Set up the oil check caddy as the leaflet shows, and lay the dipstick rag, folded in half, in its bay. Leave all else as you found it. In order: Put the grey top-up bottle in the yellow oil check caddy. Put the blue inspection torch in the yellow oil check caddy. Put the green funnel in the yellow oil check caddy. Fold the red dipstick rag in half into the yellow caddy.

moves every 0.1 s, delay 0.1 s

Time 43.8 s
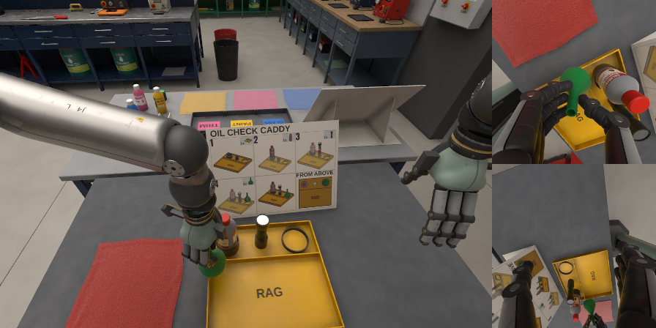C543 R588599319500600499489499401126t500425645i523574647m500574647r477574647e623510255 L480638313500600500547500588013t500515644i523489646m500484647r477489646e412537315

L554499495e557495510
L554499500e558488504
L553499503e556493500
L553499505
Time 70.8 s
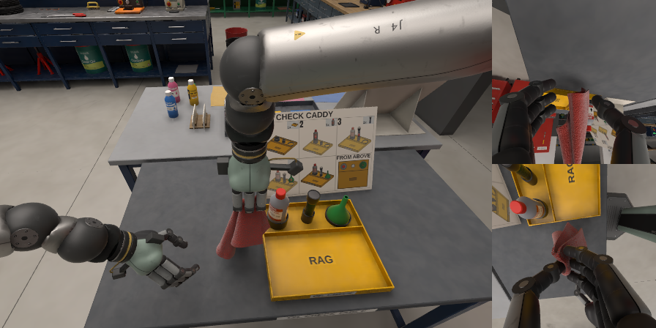C543 R501607325500600500499500400003t500479644i523494644m500499646r477494644e568514298 L463646313560577521469498595057t500538645i523463646m500463647r477463647e359561262

R501499498501517500500e496493497 L511494510505503496500
R501499498500518500500 L511494510505502496500
R501500498500518500500 L511494510506502496500
R501500499500518500500 L511494511506503497500
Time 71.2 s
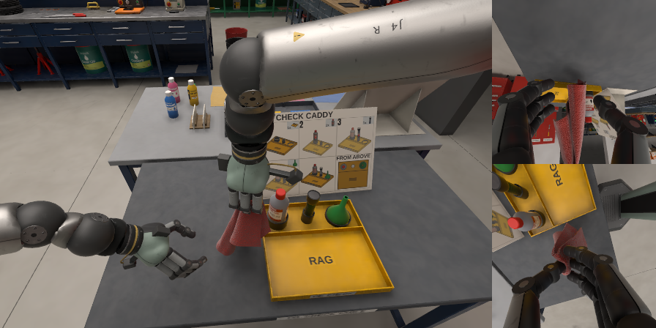C543 R501607325500600500470500405002t500480643i523494644m500500646r477494644e568514298 L468644318566571525473492596061t500540645i523462646m500462647r477462647e360561266

R501499499500518500500 L511494511505503497500
R501499499500518500500e499501500 L511494510505503496500
R501499499500517500500e497496498 L511494510505502496500
R501499498500515500500e497493496 L510494510505502497500
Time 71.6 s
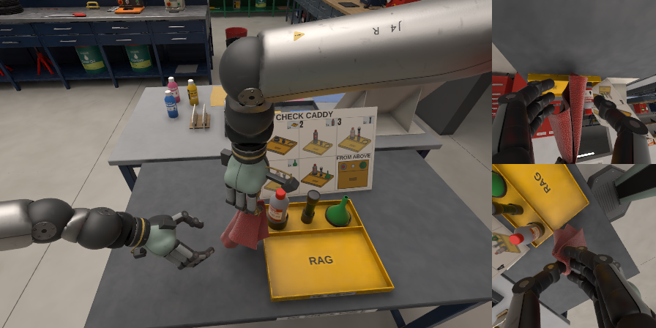C543 R501607325500600500448500415002t500480643i523494644m500500646r477494644e568515298 L472642323570566526476487596061t500540645i523462646m500462647r477462647e361561268

R501499498501513500500 L509495508505502497500
R501499498500509500500 L507496506504502498500
L505497503
R501499499500501500500
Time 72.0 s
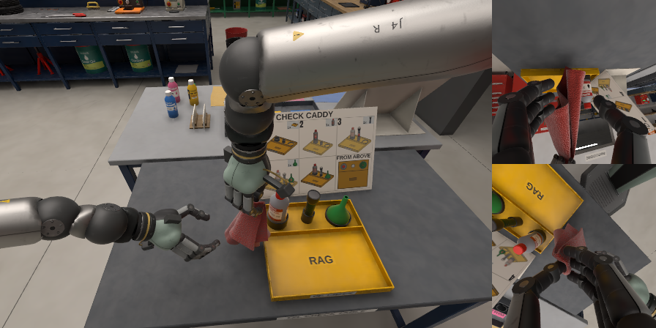C543 R501607325500600500435500424002t500480643i523494644m500500646r477494644e567513297 L475640327573562528478482596061t500540645i523462646m500462647r477462647e363561272

hold
hold
hold
hold
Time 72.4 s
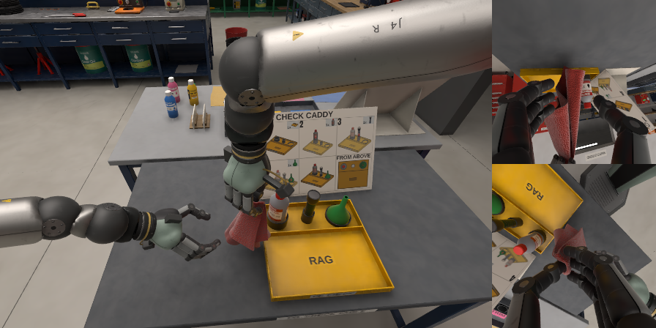C543 R501607325500600500434500424002t500480643i523494644m500500646r477494644e567513297 L475640327573562528478482596061t500540645i523462646m500462647r477462647e363561272

hold
hold
hold
hold
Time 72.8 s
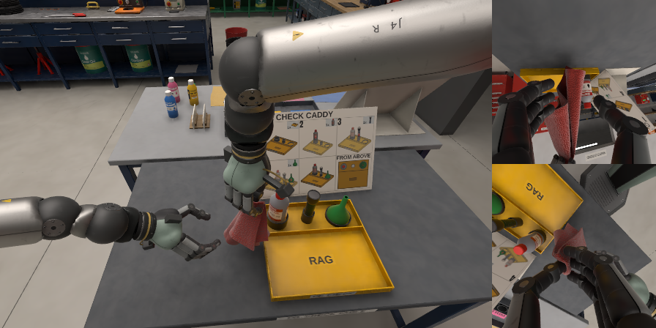C543 R501607325500600500435500424002t500480643i523494644m500500646r477494644e567513297 L475640326573562528478482596061t500540645i523462646m500462647r477462647e363561272

hold
hold
hold
hold
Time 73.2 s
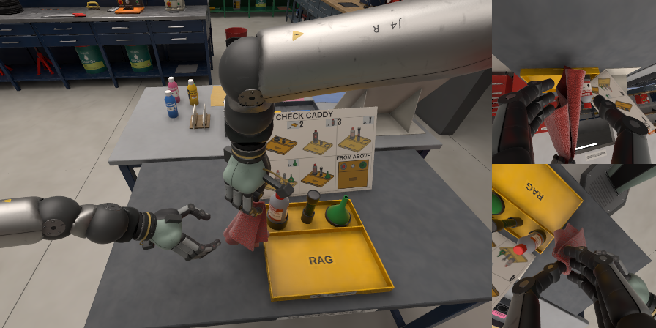C543 R501607325500600500435500424002t500480643i523494644m500500646r477494644e567513297 L475640326573562528478482596061t500540645i523462646m500462647r477462647e363561272

hold
hold
hold
hold
hold
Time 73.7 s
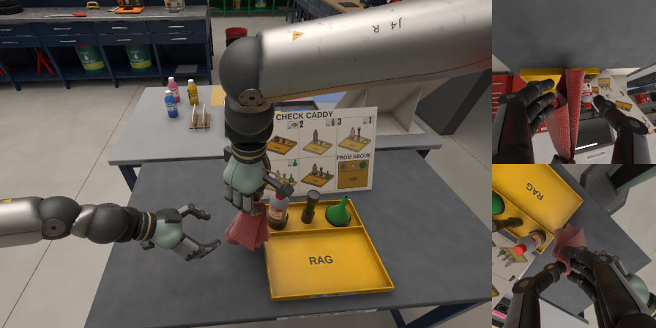C543 R501607325500600500435500424002t500480643i523494644m500500646r477494644e567513297 L475640326573562528478482596061t500540645i523462646m500462647r477462647e363561272

hold
hold
hold
L505505500501498498500t500498500i500502500m500502500r500502500
L510512502503497496500t500496500
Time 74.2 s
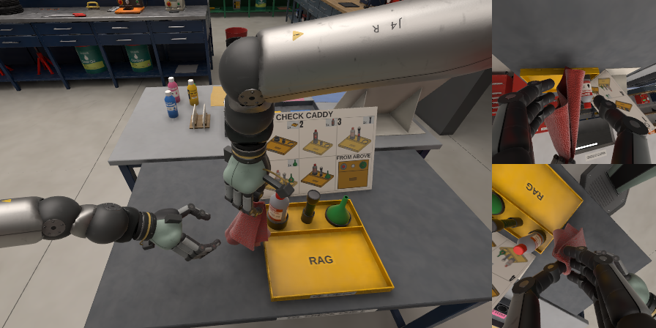C543 R501607325500600500435500424002t500480643i523494644m500500646r477494644e567513297 L475640326573562528478482596061t500540645i523462646m500462647r477462647e363561272

L513516503504496495500t500499500i500501500r500501500
L514516503504495495500t500496500i500502500m500502500r500502500
L515515503504495495500t500500501i500501500m500500499r500501500
L515514504504495495500t500500501
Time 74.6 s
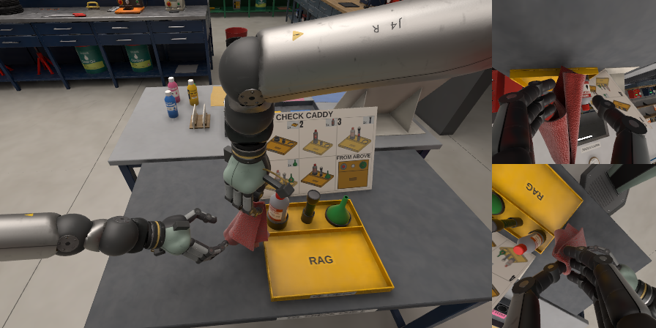C543 R501607325500600500435500424002t500480643i523494644m500500646r477494644e567513297 L480646328575556535472479594057t500538645i523463646m500463647r477463647e366566277

L515510505t500501500
L514506505
L514504505
L512503505t500498500i500502500m500501501r500502500
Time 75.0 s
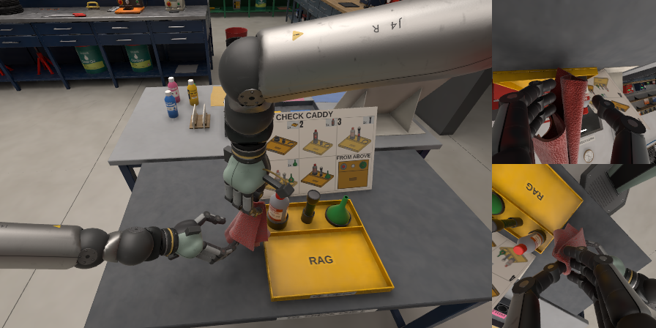C543 R501607325500600500435500424002t500480643i523494644m500500646r477494644e567513297 L487651331576551540467478592057t500538645i523464646m500463646r477464647e370572284

L509501504t500495500i500505500m500505501r500505500
hold
L502499499t500495500i500505500m500505500r500505500
Lt500495500i500505500m500506500r500505500
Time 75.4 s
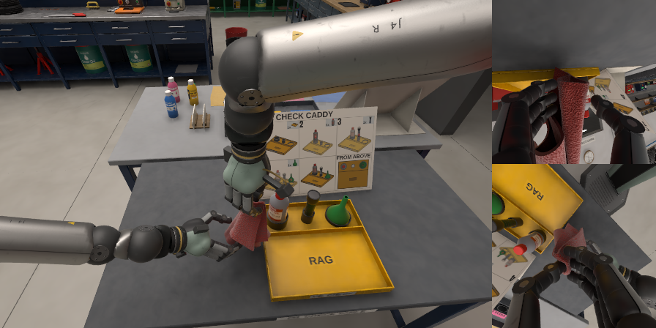C543 R501607325500600500435500424002t500480643i523494644m500500646r477494644e567513297 L490652332576551540467478592051t500535645i523467647m500466647r477467647e373573287

Lt500494500i500505500m500506500r500505500
Lt500494500i500505500m500506500r500505500
Lt500494500i500505500m500506500r500505500
Lt500494500i500505500m500506500r500505500
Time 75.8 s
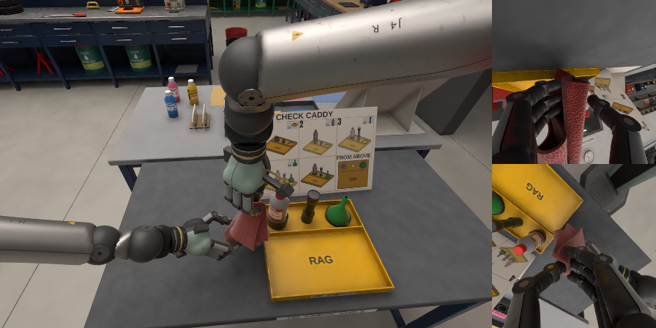C543 R501607325500600500435500424002t500480643i523494644m500500646r477494644e567513297 L490652332576551540467478592040t500530645i523472647m500473647r477472647e373573287

Lt500494500i500505500m500506500r500505500
Lt500494500i500505500m500506500r500505500
Lt500494500i500505500m500506500r500505500
Lt500494500i500505500m500506500r500505500
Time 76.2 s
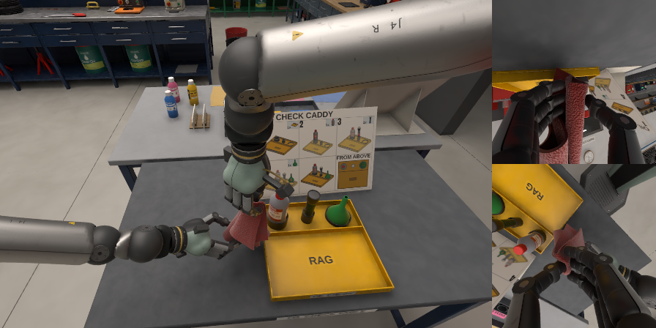C543 R501607325500600500435500424002t500480643i523494644m500500646r477494644e567513297 L490652332576551540467478592027t500523645i523478646m500479647r477478647e373573287

Lt500494500i500505500m500506500r500505500
Lt500494500i500505500m500506500r500505500
Lt500494500i500505500m500506500r500505500
Lt500494500i500505500m500506500r500505500
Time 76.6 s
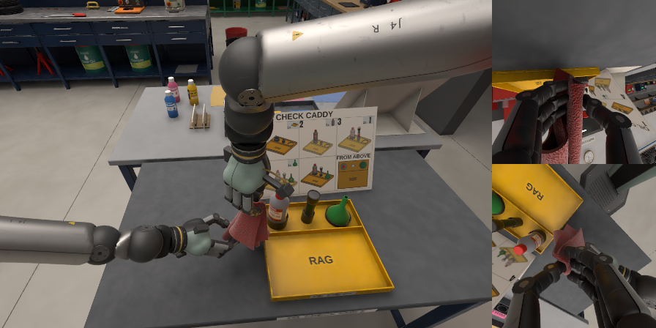C543 R501607325500600500435500424002t500480643i523494644m500500646r477494644e567513297 L490652332576551540467478592014t500517645i523483647m500486647r477483647e373573287

Lt500494500i500505500m500506500r500505500
Lt500494500i500505500m500506500r500505500
Lt500494499i500505500m500507499r500505500
Lt500493499i500505500m500508499r500506500
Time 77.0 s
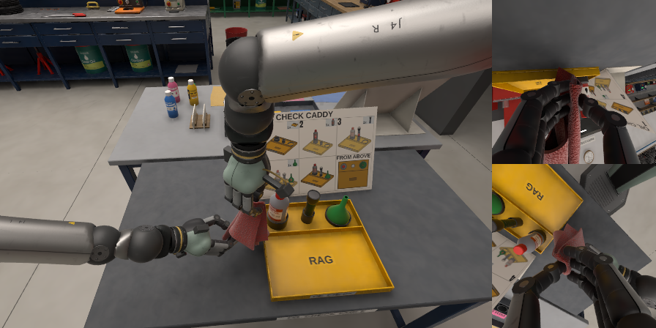C543 R501607325500600500435500424002t500480643i523494644m500500646r477494644e567513297 L490652332576551540467478592004t500512646i523489647m500490648r477489647e373573287

Lt500497499i500505500m500504498r500506500
Li500505500r500506500
Li500505500r500506500
Li500506500r500505499
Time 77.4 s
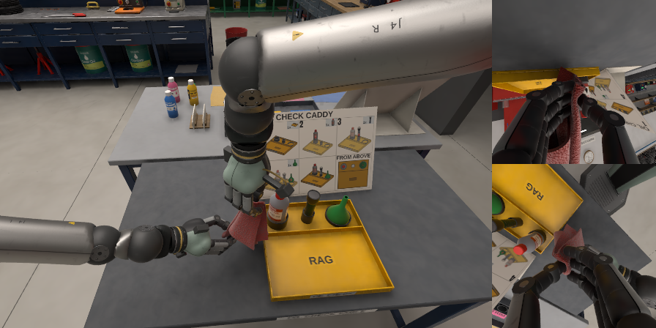C543 R501607325500600500435500424002t500480643i523494644m500500646r477494644e567513297 L490652332576551540467478592004t500512646i523495647m500490648r477495647e373573287

Lt500493497i500501499m500506498r500502499
Lt500488495i500503498m500509497r500504498
Lt500483493i500504497m500512496r500505497
Lt500483492m500512495r500506497
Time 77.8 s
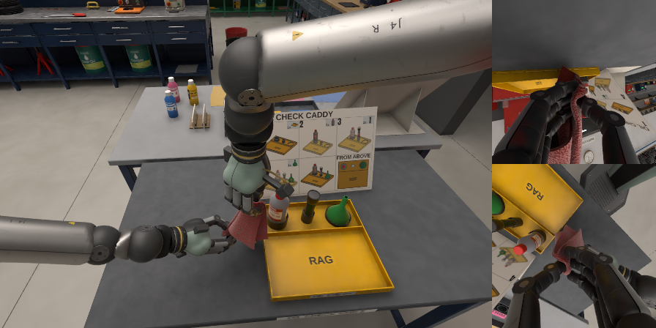C543 R501607325500600500435500424002t500480643i523494644m500500646r477494644e567513297 L490652332576551540467478592003t500511646i523498646m500490648r477498647e373573287

hold
Lt500485493
hold
hold
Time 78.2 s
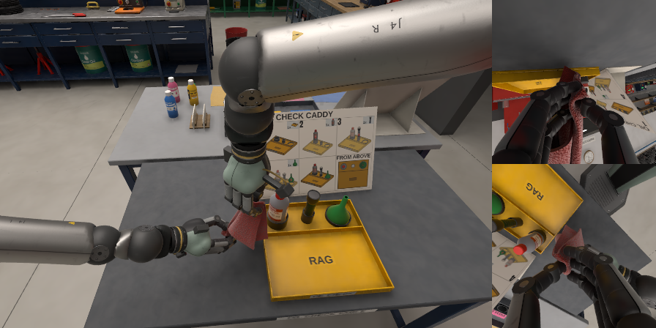C543 R501607325500600500435500424002t500480643i523494644m500500646r477494644e567513297 L490652332576551540467478592003t500509646i523500645m500489648r477501645e373573287

L500500499
hold
hold
hold
hold
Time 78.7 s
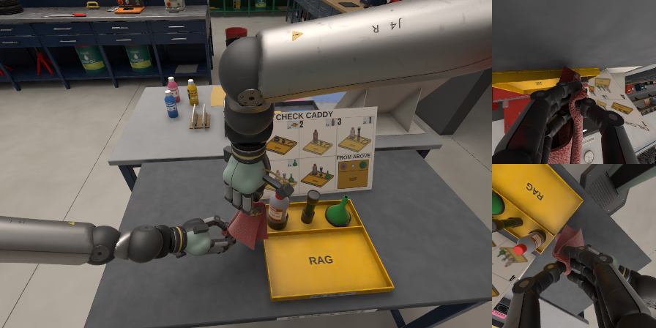C543 R501607325500600500435500424002t500480643i523494644m500500646r477494644e567513297 L490652333576551540467478592003t500509646i523500645m500489648r477501645e373573287

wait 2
R507498498500498500500 L501495498498500503500
R513496497500495500500 L500491496497501506500
R518495497501493501500 L500487495497502508500
R520495498501493501500 L501487494496502509500
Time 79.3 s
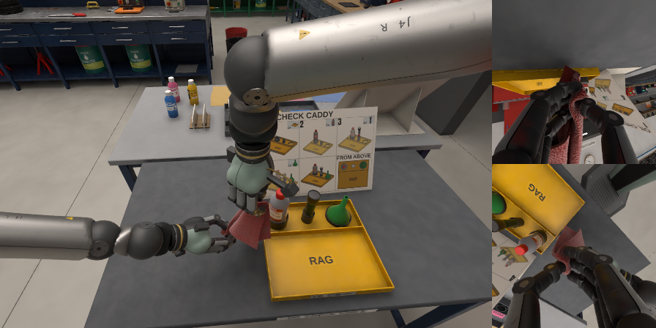C543 R504606324501600500437500422002t500480643i523494644m500500646r477494644e570513296 L490651332574555538468478592003t500509646i523500645m500489648r477501645e373571287

R522497498500492500500 L501486495495501510500
R523499498499491500500 L501486495495501511500r500502499
R523501498500491500500e516497494 L502486495495502512500
R524502498500490500500e517497493 L503485494495502512500
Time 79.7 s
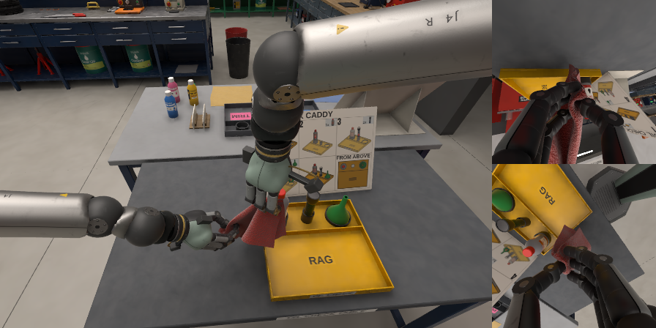C543 R512605324500600500447500415002t500480643i523494644m500500646r477494644e578511294 L489645330566567533473480594002t500509645i523500645m500489648r477502645e374564290

R525504499500490500500e517500494 L503484494494502513500e521471522
R527507500500490500500 L504484494494502514500e526468525
R530511501500489500500 L507483494494502514500e531467526
R532514501500489500500 L511482493494503514500
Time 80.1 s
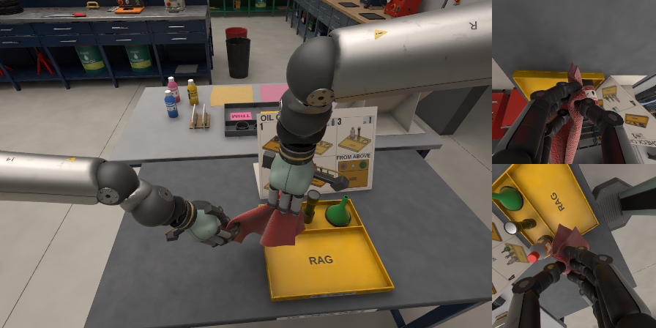C543 R524608324500600500462500407002t500480643i523494644m500500646r477494644e588511290 L489639328551582525480483597002t500508645i523500645m500488648r477502645e385549301

R534517501500489500500 L515482494493503514500
R535520502500488500500 L518483494493502515500
R532521503501488500500 L521485496494502515500
R530522503501488500500 L523489497494502515500
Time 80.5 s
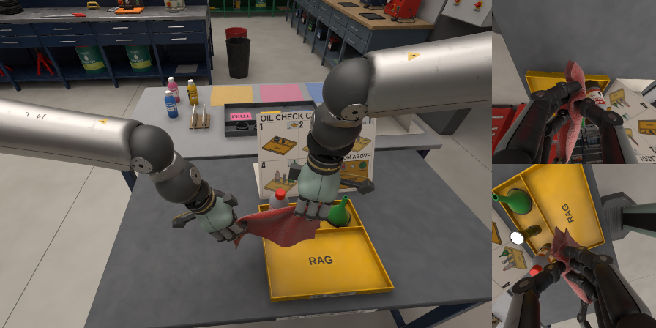C543 R537615325500600500477500403002t500480643i523494644m500500646r477494644e596515289 L494633326536592516486488598002t500508645i523501645m500488648r477502645e399539309

R528522503500488500500 L524494498493502515500
R527521503500489500500e513510497 L525497499493502515500
R528517503500489500500e516511495 L528499500494502514500e565489509
R531513503501489500500e522517494 L531500500495502513500e566492505
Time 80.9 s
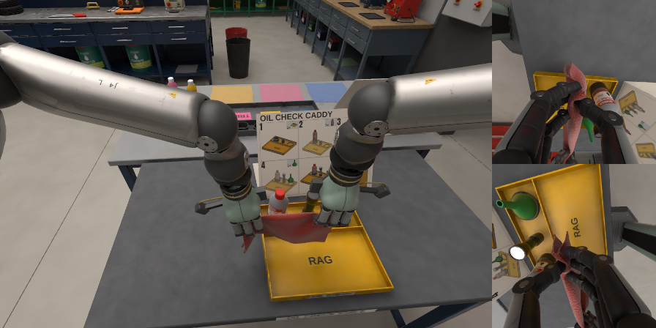C543 R550626327500600500496500400002t500480643i523494644m500500646r477494644e604521286 L504630325512599505491496599002t500508645i523501645m500488649r477502645e431529317

R532507502501492500500e525518491 L532500500496502509500
R531502501501496500500e522517490 L531500500498501505500
R528500501e519512489 L527499501499501502500
R524499501 L522499501
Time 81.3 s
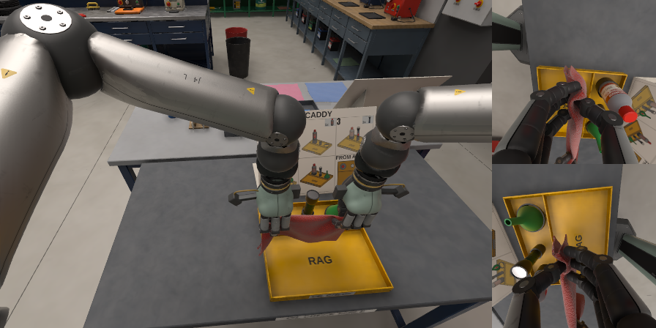C543 R562629328499600500506500400002t500480643i523494644m500500646r477494643e612526282 L516630326500600500493500600002t500508645i523501645m500488649r477502645e447528317

R519501501500500499500 L518502501
R516504501 L515505502
R514508502 L513508502
R512510502 L512510502
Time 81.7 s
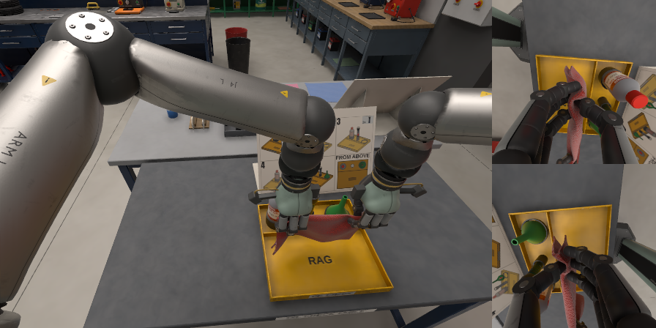C543 R573631330500600500507500400002t500480643i523494644m500500646r477494643e618529278 L526631327500600499493501600002t500508645i523501645m500488649r477502645e459531316

R510511502 L509511502
R508509502 L507510502
R504505501e502509502 L503505501
hold
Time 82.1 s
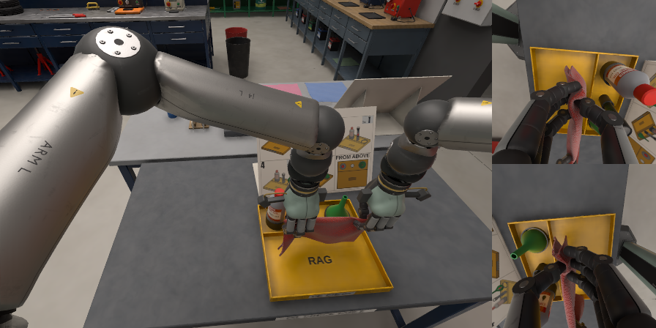C543 R577635331500600500507500400002t500480643i523494644m500500646r477494643e619531278 L530636328500600499494501600002t500508645i523501645m500488649r477502645e462533316

R499499498500500500500
hold
hold
hold
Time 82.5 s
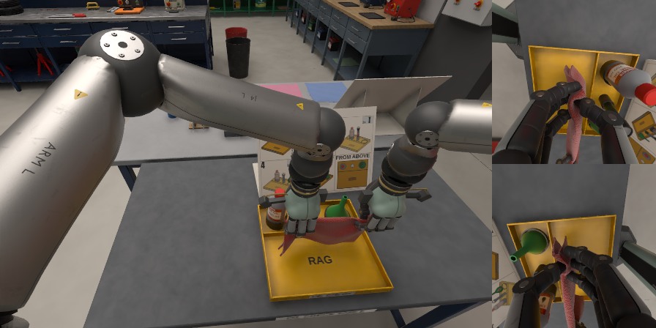C543 R578636331500600500507500400002t500480643i523494644m500500646r477494643e620533278 L530636328500600500494500600002t500508645i523501645m500488649r477502645e462534316

hold
R498499500
R497499500 L497499499
hold
R498498499
hold
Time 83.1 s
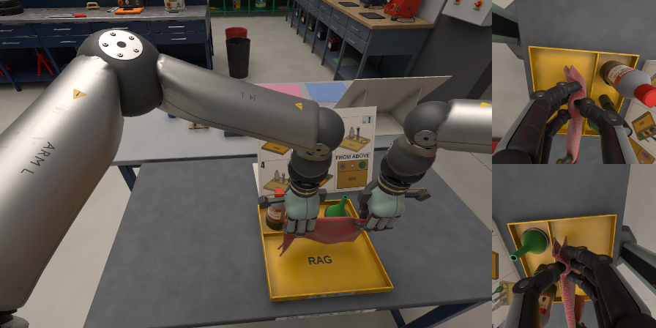C543 R577636331500600500507500400002t500480643i523494644m500500646r477494643e620533278 L530636328500600500494500600002t500508645i523501645m500488649r477502645e462534316

R499499499
hold
hold
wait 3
R498507497 L496508506
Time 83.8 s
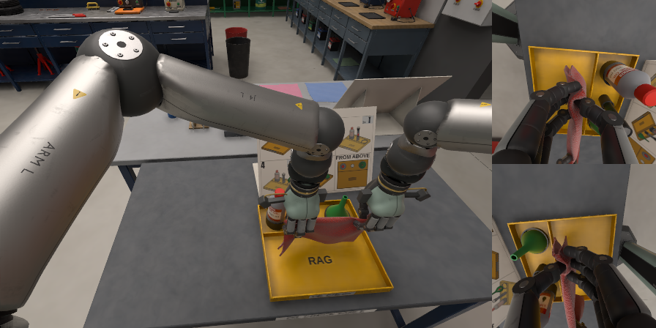C543 R577636331500600500507500400002t500480643i523494644m500500646r477494643e620533278 L530636328500600500494500600002t500508645i523501645m500488649r477502645e462534316

R498516494 L494516511
R499518488 L496517500
R500515481 L499514483
R501513476e512517492 L500511471
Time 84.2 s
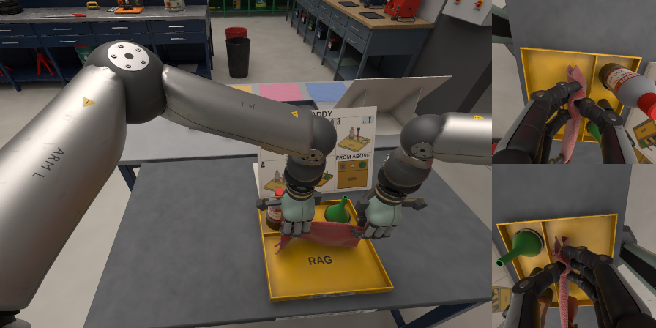C544 R577643326500600500507500400002t500480643i523494644m500500646r477494643e622537277 L529643327500600499494501600002t500508645i523501645m500488649r477502645e462538317

R501513474e514518490 L501510468
R501514476 L501511469
R500516479 L500514471
R500519481e508516495 L500518475e509510499
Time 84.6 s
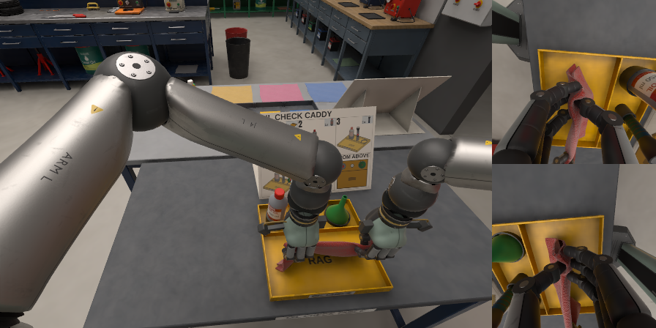C543 R578648318500600500507500400002t500480643i523494644m500500646r477494643e626542275 L530647317500600500494500600002t500508645i523501645m500488649r477502645e463540318

R500520484e508521495 L500522479
R500522488 L500526484
R499524493 L499528491
R499522498 L498527498
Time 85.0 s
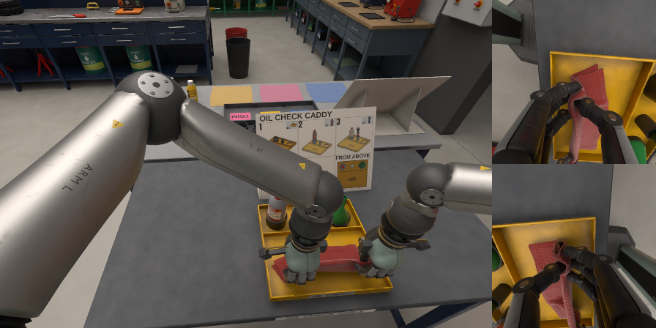C543 R578660312500600500507500400002t500480643i523494644m500500646r477494643e628551274 L530660309500600500494500600002t500508645i523501645m500488649r477502645e467548318

R498518501 L498523502
R499510501e499510502 L498513502
hold
hold
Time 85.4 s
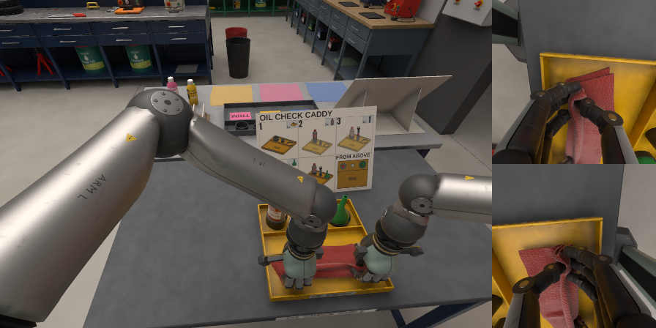C543 R578664312500600500507500400002t500480643i523494644m500500646r477493643e628553274 L530665309500600500494500600002t500508645i523501645m500488649r477502644e468552318

hold
hold
R499500500t500506498i500502500m500495498r500502501 L499501499t500489494i500500499m500513495r500500499
R499501499t500502500i500512502m500505500r500512503 Lt500499497i500491501m500504497r500490501
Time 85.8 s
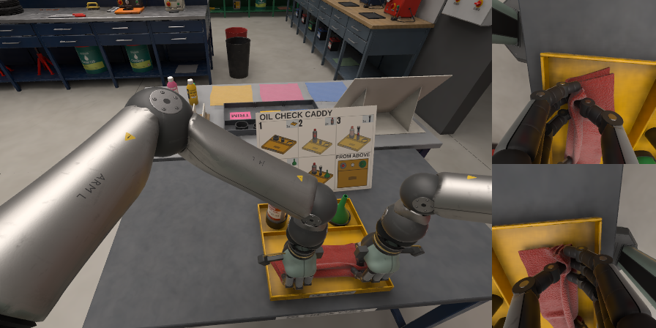C543 R578664313500600500507500400002t500480643i523494644m500500646r477493643e628553274 L530665309500600500494500600002t500508645i523501644m500488649r477502644e468552318

Rt500497501i500524503m500516500r500525504 L499501499t500512499i500482502m500494498r500479502
R499500499t500495502i500527503m500521500r500528503 Lt500517500i500481502m500489498r500481502
Rt500494502i500518502m500519500r500525502 Lt500518501i500479502m500488499r500479502
R499497500t500496501i500511500r500514500 L499497499t500512501i500483501m500490500r500489501
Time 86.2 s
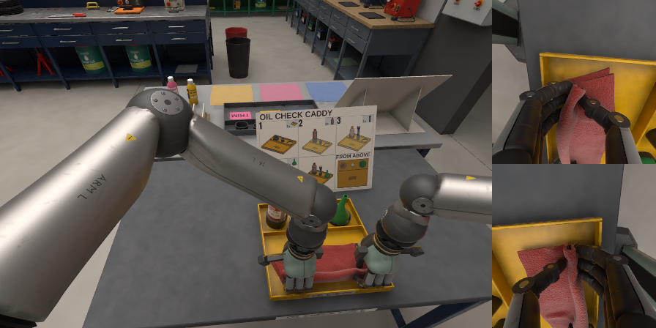C543 R578664313500600500507500400019t500478644i523516647m500515646r477515646e628554274 L530665309500600500494500600018t500517644i523486646m500482647r477485646e468552318

R499489499m500505500r500505500 L499487499t500508501i500491501m500496500
R499480499 L498476499t500504500i500499500m500499500
R500474499i500501500r500499500 L495469498t500504500i500499500m500498500r500496500e493477500
R502472499t500498500i500502500m500502500r500501500 L490468497t500505500i500496500m500494500r500493500
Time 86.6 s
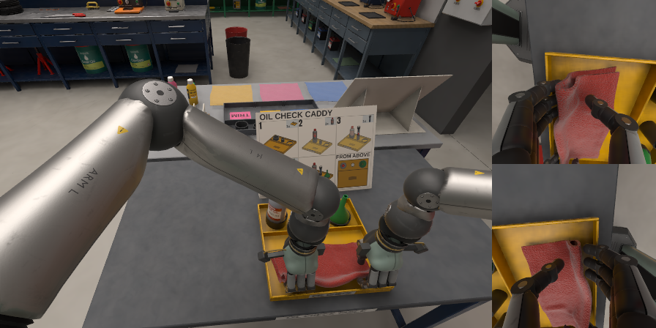C543 R578659312500600500507500400030t500475645i523523646m500523646r477524647e628552273 L529659309500600500494500600034t500527645i523475647m500475647r477477647e467549318

R506472499t500494500i500506500m500506500r500505500 L479468497t500507500i500492500m500492500r500491500
R511470500t500491500i500509500m500509500r500508500 L467468496t500506500m500493500
R518466500t500491500i500509500m500508500r500508500 L458466496
R524464499t500494500 L455467494
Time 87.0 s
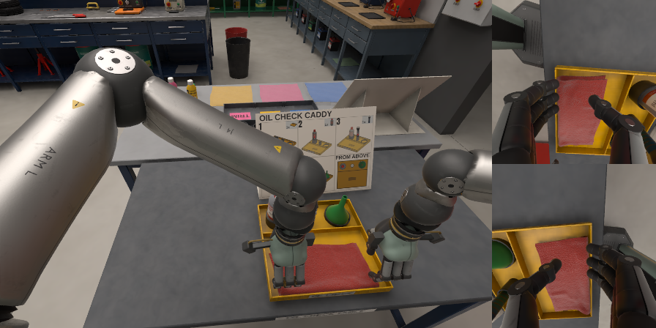C543 R582647313500600500507500400042t500470645i523529646m500529646r477529647e631547268 L519646308500600500494500600047t500533645i523468647m500468647r477468647e457540319

R526465499i500503500m500503500 L455468494
R524468499e507487480 L458470494e458477493
R519475499e503485487 L466476496
R513482500e501489492 L475484497
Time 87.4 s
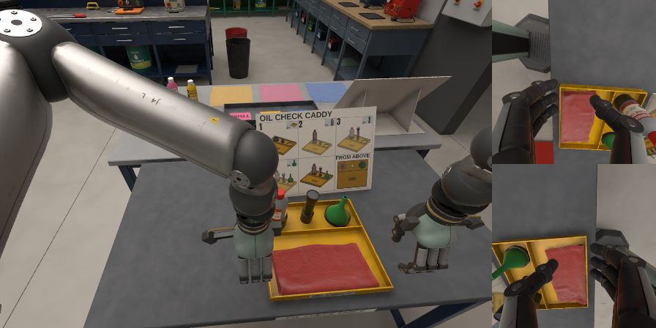C543 R593633312500600500507500400049t500466645i523533646m500533646r477533647e636543258 L501633306501600500494500600049t500534645i523467647m500467647r477467647e437530318

R506491500e500494497 L486492498
Re499497501
hold
hold
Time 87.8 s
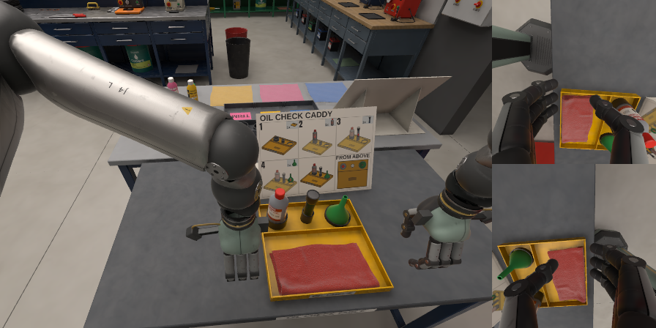C543 R596629313500600500507500400050t500466645i523533646m500533646r477533647e637539255 L496630306500600500494500600050t500534645i523467647m500467647r477467647e430526316

hold
hold
hold
hold
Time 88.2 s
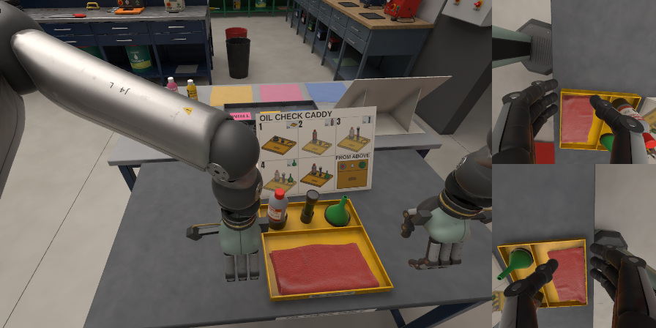C543 R596630313500600500507500400050t500466645i523533646m500533646r477533647e637539255 L496630306500600500494500600050t500534645i523467647m500467647r477467647e430526316

hold
hold
hold
hold
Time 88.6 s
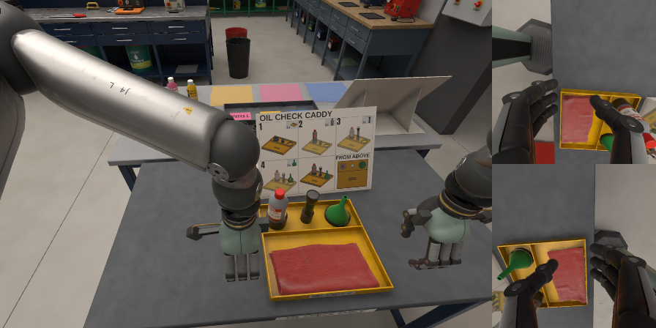C543 R596630313500600500507500400050t500466645i523533646m500533646r477533647e637539255 L496630306500600500494500600050t500534645i523467647m500467647r477467647e430526316

hold
hold
hold
hold
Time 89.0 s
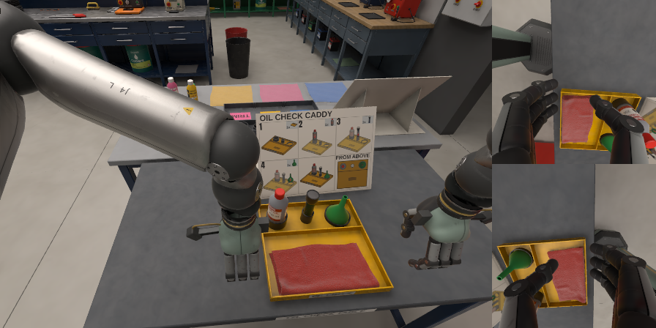C543 R596630313500600500507500400050t500466645i523533646m500533646r477533647e637539255 L496630306500600500494500600050t500534645i523467647m500467647r477467647e430526316

done
